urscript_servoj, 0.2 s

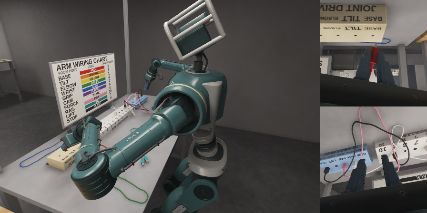R joints 68 83 -57 112 82 -84 28, 445 -410 213, 35 0 -94, 0 100 0, 30. L joints 57 64 -71 118 29 -62 53, 536 277 119, 75 2 -66, 13 98 17, 13. Torso joints 402. Base. Camera -63 753 598, 30 -87 -39, -94 -33 3
servoj([1.1899, 1.4434, -0.9906, 1.9565, 1.4371, -1.4646, 0.4957]) # right
rq_move(186) # right
servoj([0.9964, 1.1125, -1.2406, 2.0634, 0.5044, -1.0761, 0.9327]) # left
rq_move(226) # left
set_torso([0.402])
set_base([0.000, 0.000, 0.0000])

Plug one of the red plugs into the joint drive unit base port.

servoj([0.9445, 1.0698, -1.2026, 1.9931, 0.4661, -1.0290, 1.0942]) # left
rq_move(255) # left
set_base([0.000, 0.000, -0.0001])
